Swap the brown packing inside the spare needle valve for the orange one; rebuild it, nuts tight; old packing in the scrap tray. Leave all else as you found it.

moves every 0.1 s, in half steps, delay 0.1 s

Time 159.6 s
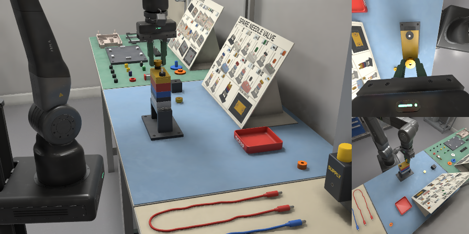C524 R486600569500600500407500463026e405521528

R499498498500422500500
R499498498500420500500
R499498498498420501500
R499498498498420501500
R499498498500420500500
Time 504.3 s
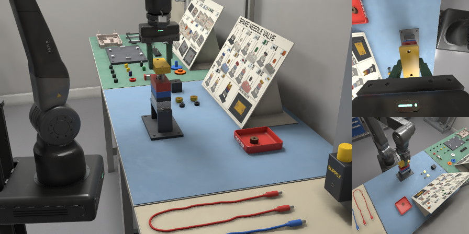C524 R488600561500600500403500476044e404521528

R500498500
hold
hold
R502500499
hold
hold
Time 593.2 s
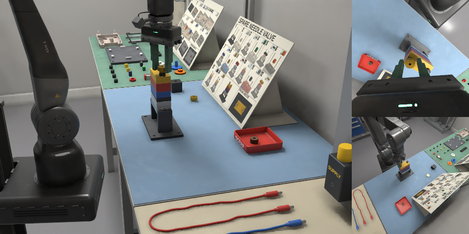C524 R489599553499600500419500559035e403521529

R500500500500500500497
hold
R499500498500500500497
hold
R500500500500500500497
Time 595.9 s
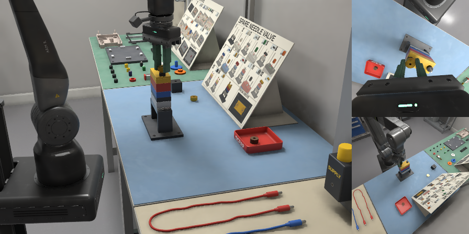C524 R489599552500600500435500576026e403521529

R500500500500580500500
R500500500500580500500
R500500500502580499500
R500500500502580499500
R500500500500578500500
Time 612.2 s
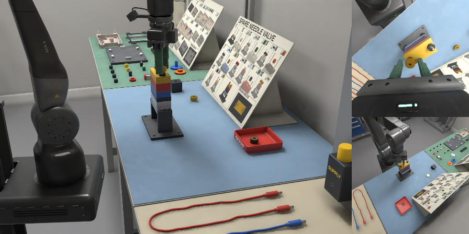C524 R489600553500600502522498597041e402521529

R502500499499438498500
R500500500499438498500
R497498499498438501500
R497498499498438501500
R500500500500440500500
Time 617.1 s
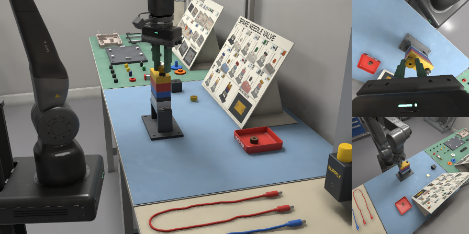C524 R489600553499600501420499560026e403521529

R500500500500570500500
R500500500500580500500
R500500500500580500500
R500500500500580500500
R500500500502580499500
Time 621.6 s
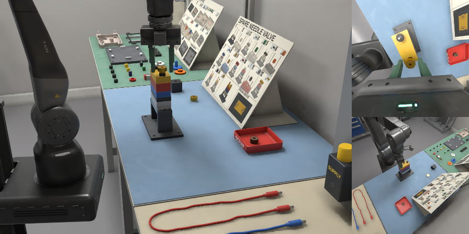C524 R489600553501600500600499501041e402521528

R499500498500438500500
R499500498500438500500
R500500500500440500500
R501500502500440500500
R501500502500438500500
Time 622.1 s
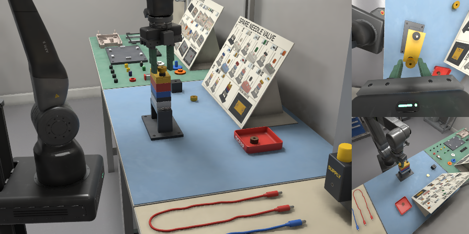C524 R489600553501600501583499556041e402521528

R500500500500438500500
R499500498500438500500
R499500498500438500500
R500500500500438500500
R500500500500440500500
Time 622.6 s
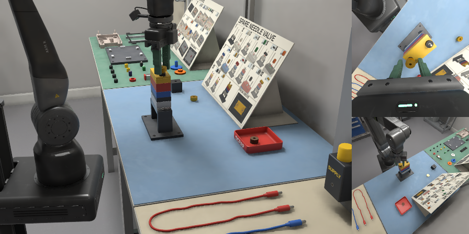C524 R489600553500600501538499592041e402521529

R500500500500440500500
R500500500500438500500
R502498499499438498500
R502498499499438498500
R500500500500438500500
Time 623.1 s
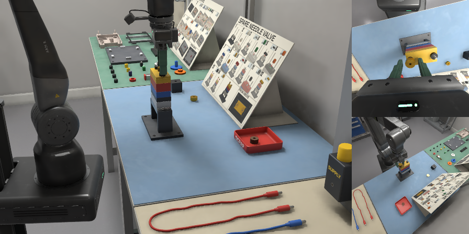C524 R490600553500600501482499598041e402521529

R498500501498440501500
R500500500498440501500
R499500498500438500500
R499500498500438500500
R499500498500450500500
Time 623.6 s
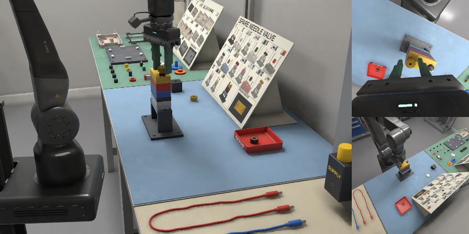C524 R489600552500600501431499572041e403521529

R500500500500474500500
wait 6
R500500500500500500497
hold
hold
hold
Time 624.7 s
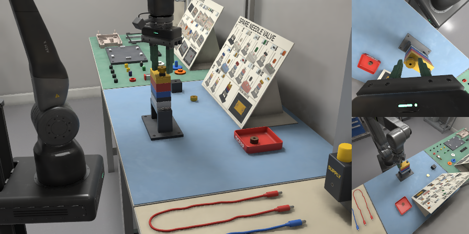C524 R489600552500600500419499559041e403521529

R500500500500500500497
R500500500500500500497
R500500500500500500497
R500500500500500500497
R500500500500500500497
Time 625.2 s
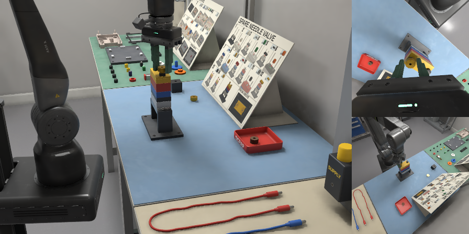C524 R489600552500600500419499559032e403521529

R500500500500500500497
R499500498500500500497
R499498498500500500497
R500498500500500500497
hold
R500498500500500500497
hold
R500498500500500500497
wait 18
R500498500500516500500
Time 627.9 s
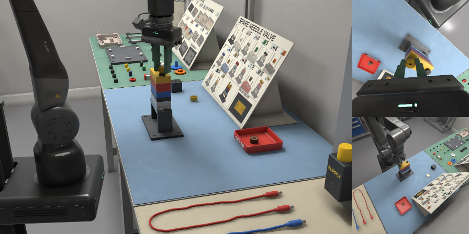C524 R489600552499600500419499559026e403521529

R500498500500546500500
R500498500500570500500
R500498500500580500500
R500498500500580500500
R500498500500580500500
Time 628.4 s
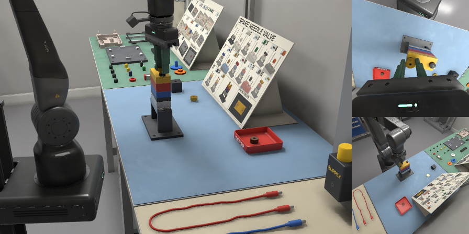C524 R489600552500600500453499589026e403521529

R500498500500580500500
R500498500500578500500
R500498500500578500500
R500498500500580500500
R500498500500580500500
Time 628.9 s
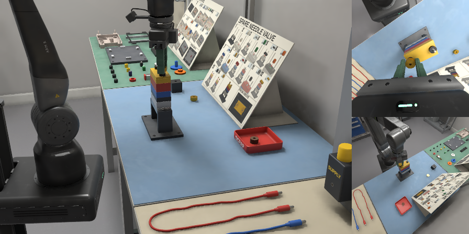C524 R489600553500600501526499597026e403521529

R500498500500580500500
R500498500500580500500
R500498500500580500500
R500498500500578500500
R500498500500578500500
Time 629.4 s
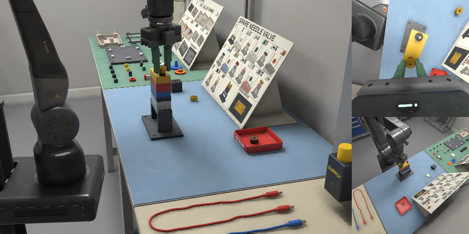C524 R489600553500600500585499553026e402521529

R500498500500580500500
R500498500500580500500
R500498500500580500500
R500498500500580500500
R500498500500580500500
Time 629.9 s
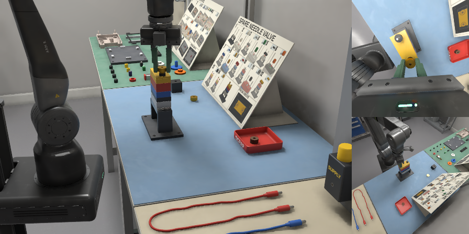C524 R489600553501600500598499481026e402521529

R500498500500564500500
R500498500500532500500
hold
hold
R500498500500500500515
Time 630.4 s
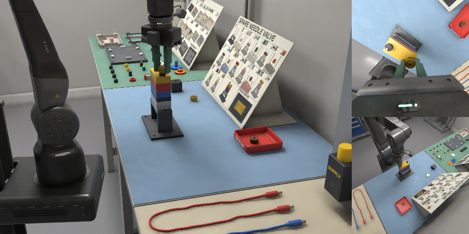C524 R490600553501600500581499441026e402521529

hold
hold
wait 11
R500500500500500500497
hold
hold
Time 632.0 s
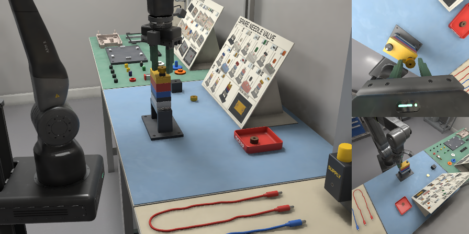C524 R490600553501600500581499441041e402521529

R500500500500500500497
hold
R499500498500500500497
hold
R500500500500500500497
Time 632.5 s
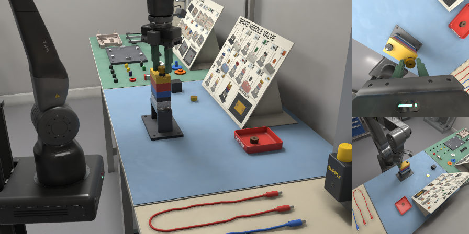C524 R490600553501600500581499441033e402521529

hold
R500500500500500500497
hold
R500500500500500500497
hold
R500500500500500500497
hold
hold
R500500500500500500497
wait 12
R500500500500500500515
hold
hold
hold
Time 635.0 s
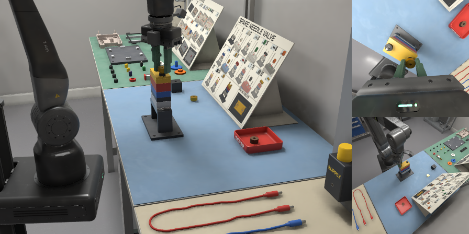C524 R490600553501600500581499441026e403521529

hold
hold
hold
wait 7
R500500500500488500500
R500500500500464500500
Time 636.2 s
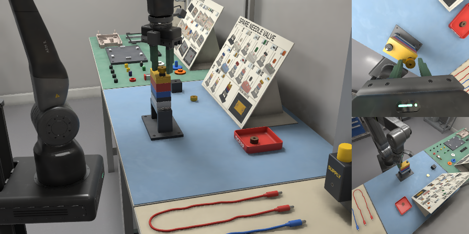C524 R490600553501600500581499442041e403521529

R500500500500446500500
R499500498500440500500
R499500498500438500500
R500498500500438500500
R500498500500438500500
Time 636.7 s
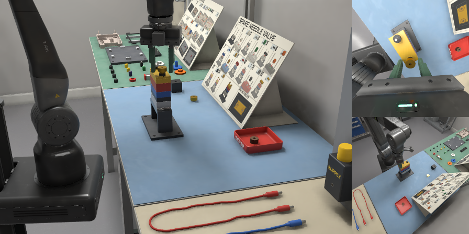C524 R489600553501600500599499490041e402521529

R500500500498438501500
R500500500498438501500
R500500500500438500500
R499500498500440500500
R499500498500440500500
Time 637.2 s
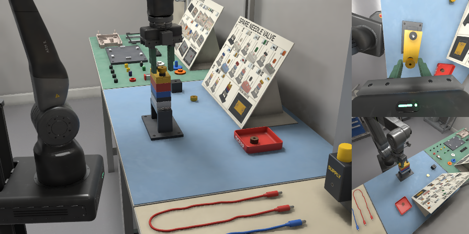C524 R489600553501600500589499546041e402521528

R500500500500438500500
R500500500500438500500
R500500500500438500500
R502500499500438500500
R500500500500440500500
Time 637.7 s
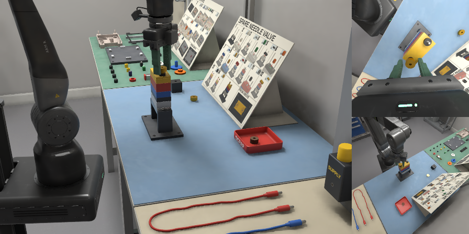C524 R489600553501600500549499587041e402521528

R500500500498440501500
R500498500498438501500
R500498500500438500500
R500500500500438500500
R500500500500438500500
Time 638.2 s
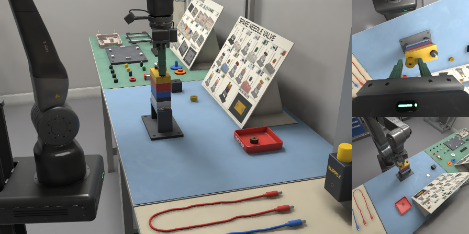C524 R489600553501600500493500600041e402521528

R500500500500440500500
R499500498500440500500
R499500498500438500500
R500500500499438498500
R500500500499438498500
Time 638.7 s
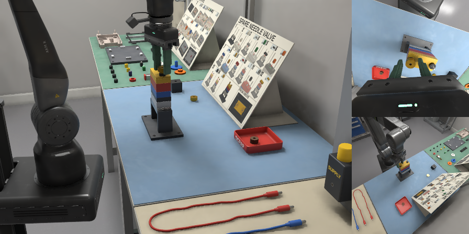C524 R489600552501600500439500579041e402521528

R500500500500450500500
R500500500500476500500
R501500502500494500500
hold
hold
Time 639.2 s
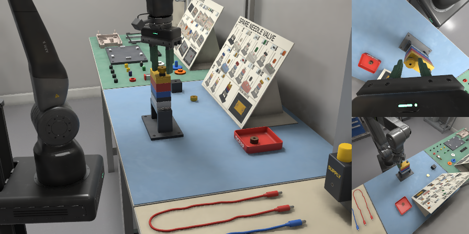C524 R490600553501600501419501559041e402521528

hold
hold
hold
R499498498500500500497
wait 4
R500500500500500500497
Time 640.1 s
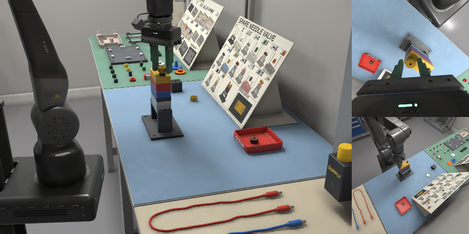C524 R489600552501600501419501559038e402521528

hold
R500500500500500500497
hold
R500500500500500500497
hold
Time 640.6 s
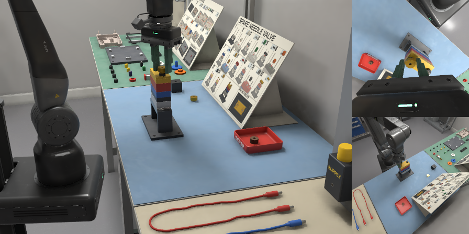C524 R490600553501600501419501559032e402521528

R500500500500500500497
hold
R500500500500500500497
hold
R500500500500500500497
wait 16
R500500500500506500500
R500500500500518500500
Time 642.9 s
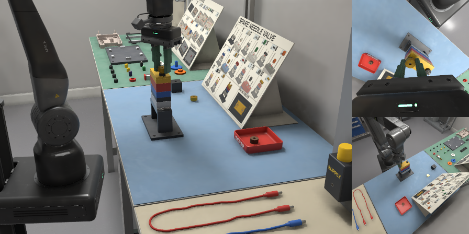C524 R490600553501600501420501559026e402521528

R500500500500528500500
R500500500500530500500
R500500500500530500500
R500500500500532500500
R500500500500532500500
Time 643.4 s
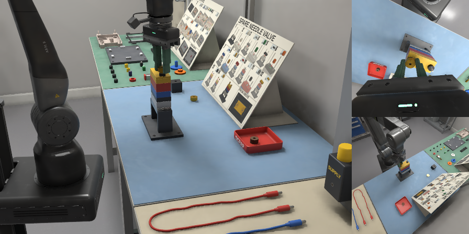C524 R490600553501600500437501578026e402521528

R500500500500530500500
R500500500500530500500
R500500500500530500500
R500500500500530500500
R500500500500530500500
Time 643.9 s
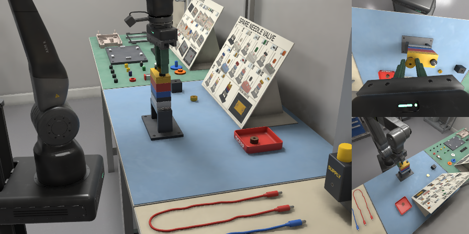C524 R490600553501600500462501593026e402521528

R500500500500532500500
R500500500500532500500
R500500500500530500500
R500500500502530499500
R500500500502530499500
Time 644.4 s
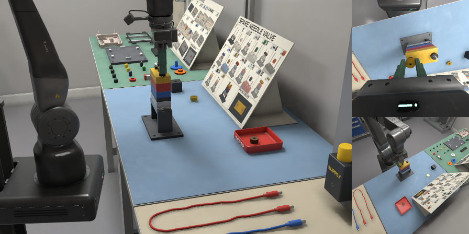C524 R490600553501600500490501600026e402521528

R500500500500530500500
R500500500500526500500
hold
hold
hold
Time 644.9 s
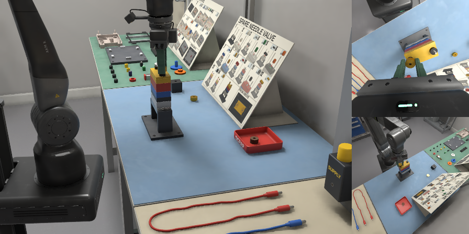C524 R490600553502600500511500599026e402521528

R500500500500514500497
R500500500501544502500
R500500500501566502500
R500500500502572499500
R500500500502574499500
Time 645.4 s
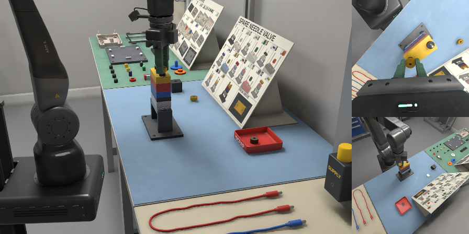C524 R490600553501600500544500590026e403521529

R500500500500574500500
R500500500500574500500
R500500500500574500500
R500500500502574499500
R500500500502574499500
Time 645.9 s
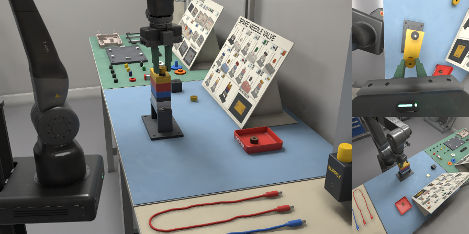C524 R489600552501600499592500540026e403521529

R500500500500574500500
R500500500500574500500
R500500500500574500500
R500500500502574499500
R500500500502574499500
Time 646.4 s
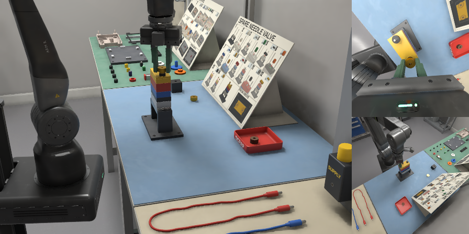C524 R489600552500600499596499472026e403521529

R500500500500560500500
R500500500500532500500
hold
hold
R500500500500500500515
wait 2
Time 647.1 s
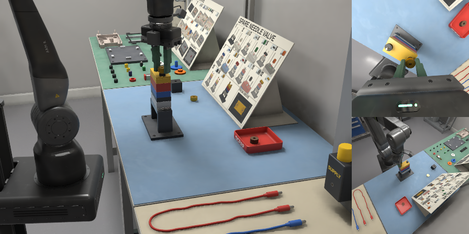C524 R489600552500600500580499441026e402521529

hold
hold
hold
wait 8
R500500500500488500500
R500500500500464500500
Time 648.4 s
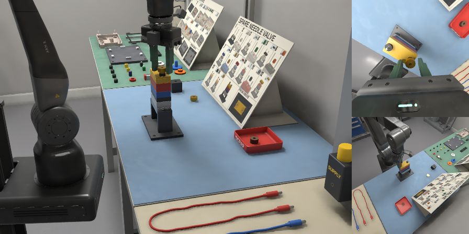C524 R489600553500600500580499441041e402521529

R500500500500446500500
R500500500500438500500
R500500500500438500500
R500500500500438500500
R499498498500438500500
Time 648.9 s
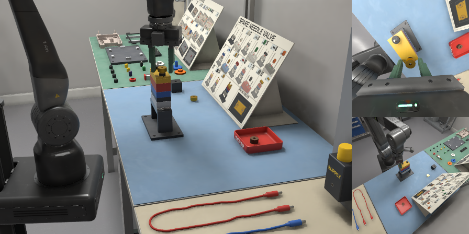C524 R489600553501600500599499483041e402521529

R499498498498440501500
R500500500498440501500
R500500500500438500500
R500500500500438500500
R500500500500438500500
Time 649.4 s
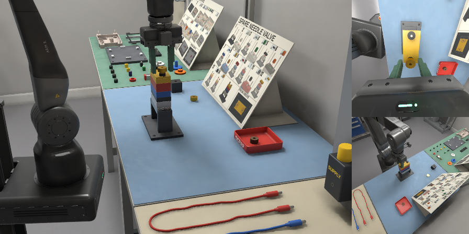C524 R489600553501600500591500540041e402521528

R500500500500438500500
R499500498500440500500
R499500498500440500500
R500500500500438500500
R500500500500438500500
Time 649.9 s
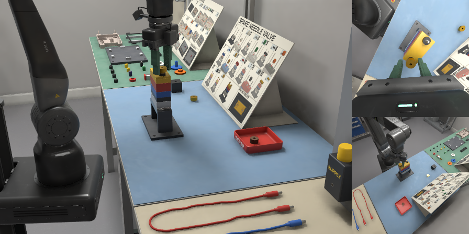C524 R489600552501600500555500584041e402521528

R500500500500438500500
R500498500498438501500
R501498502497440499500
R503500501500440500500
R500500500500438500500
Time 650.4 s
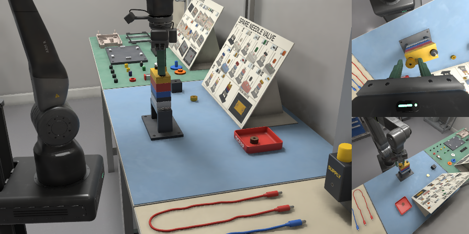C524 R489600553501600500499500600041e402521528

R500500500500438500500
R497500499500438500500
R499500498500438500500
R500500500500440500500
R500500500500440500500
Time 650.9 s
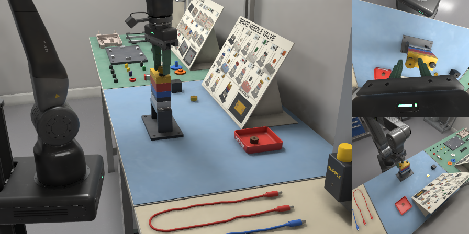C524 R489600552501600500444500583041e402521528

R500500500498450501500
R500500500500474500500
hold
hold
hold
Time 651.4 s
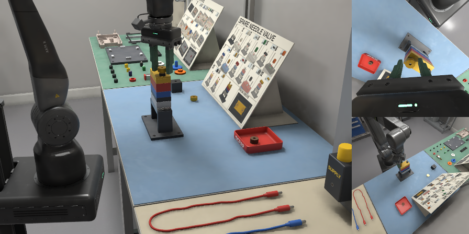C524 R489600553501600501419500559041e402521528

R502498499
hold
R500500500
hold
hold
R500500500500500500497
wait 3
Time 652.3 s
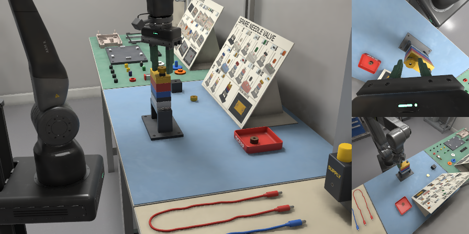C524 R490600553501600501420500560041e402521528

R500500500500500500497
hold
R500500500500500500497
hold
R500500500500500500497
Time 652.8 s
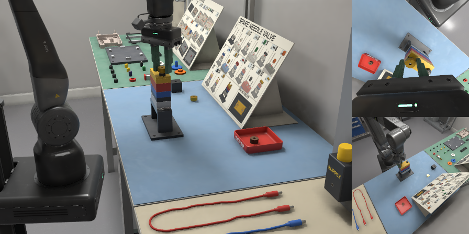C524 R490600553501600501420500560032e402521528

hold
R499500498500500500497
hold
R499498498500500500497
hold
R499498498500500500497
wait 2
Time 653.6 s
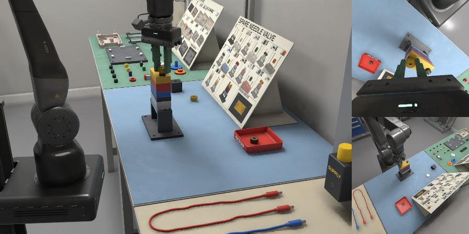C524 R490600553501600501420500560026e402521528

R500498500
R500498500498500501497
hold
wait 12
R500498500499514498500
R500498500501546497500
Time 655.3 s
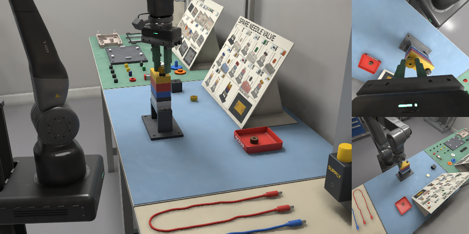C524 R490600553501600500420501561026e403521529

R499500498502570499500
R499500498500578500500
R499500498501580502500
R499500498502580499500
R499500498500580500500
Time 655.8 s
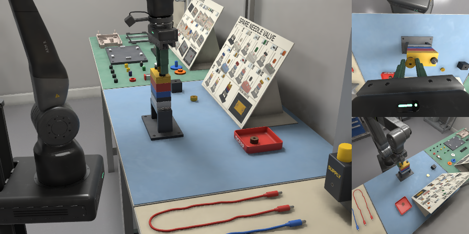C524 R490600553501600500474500597026e402521528

R500498500500580500500
R500498500500580500500
R500498500502578499500
R500498500502578499500
R500500500502580499500
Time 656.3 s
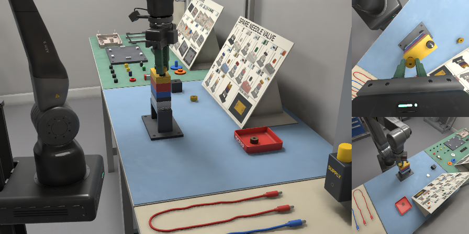C524 R490600552501600500547500588026e402521528

R500500500500580500500
R500500500500580500500
R500500500502580499500
R500500500502580499500
R500500500502580499500
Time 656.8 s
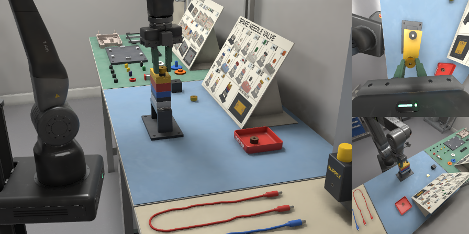C524 R490600552501600500594499533026e402521529

R500500500500580500497
R500500500500580500500
R500500500502580499500
R500500500502580499500
R500500500500566500500
